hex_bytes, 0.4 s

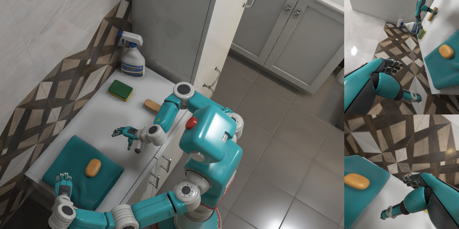R -71 1353 564, -44 88 -18, -76 -26 59, 63, tips 10 -7 81, 14 69 82, 2 70 83, -8 70 81, -19 68 68. L -237 1241 351, -31 90 31, -13 28 -95, 60, tips 10 4 82, 14 -66 83, 3 -66 83, -9 -66 81, -18 -65 70. Camera 1513, 8 89 45, 100 -9 0

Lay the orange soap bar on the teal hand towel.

done
